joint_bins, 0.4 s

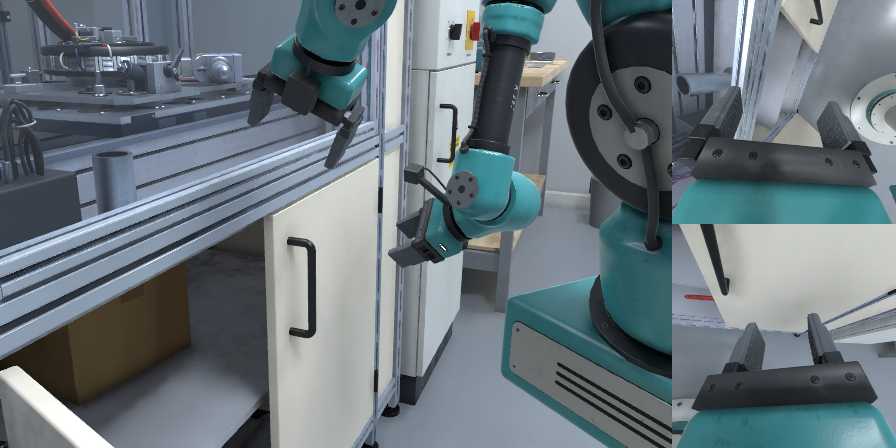R joints -23 70 118 10 -61 -55, 585 46 277, 77 37 -51, 62 -62 48, 55. L joints 3 17 134 70 -19 48, 453 294 494, 54 5 -84, -62 -65 -44, 94. Camera -223 601 607, 84 -45 -29, -47 -88 0

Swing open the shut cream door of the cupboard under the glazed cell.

114 143 105 131 150 191 132 114 134 134 108 89 158 255
